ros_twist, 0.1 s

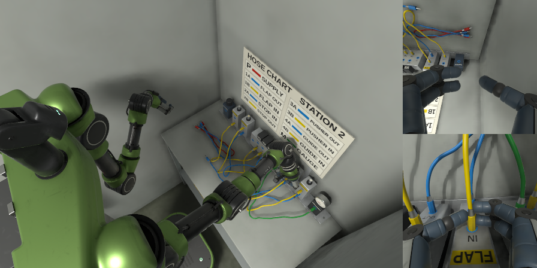R 696 -160 83, 3 0 -100, -4 100 0, 5, tips 0 -10 127, 12 11 130, -12 13 131. L 419 419 298, 57 0 -82, 0 100 0, 24, tips 0 21 130, 12 -20 131, -12 -20 131. Base. Camera 211 -380 1277, 22 48 -85, 83 -54 -10

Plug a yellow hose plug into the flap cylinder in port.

right_twist: {linear: {x: 0.005, y: 0.003, z: 0.000}, angular: {x: 0.00, y: 0.00, z: 0.00}}
right_gripper: {position: 0.003}
right_thumb: {thumb_x: 0.000, thumb_y: -0.086, thumb_z: 0.045}
right_index: {index_x: 0.000, index_y: 0.070, index_z: 0.030}
right_middle: {middle_x: 0.000, middle_y: 0.070, middle_z: 0.030}
left_twist: {linear: {x: 0.000, y: 0.000, z: 0.000}, angular: {x: 0.00, y: 0.00, z: 0.00}}
left_gripper: {position: 0.025}
left_thumb: {thumb_x: 0.000, thumb_y: 0.000, thumb_z: 0.000}
left_index: {index_x: 0.000, index_y: 0.000, index_z: 0.000}
left_middle: {middle_x: 0.000, middle_y: 0.000, middle_z: 0.000}
cmd_vel: {linear: {x: 0.000, y: 0.000}, angular: {z: 0.00}}
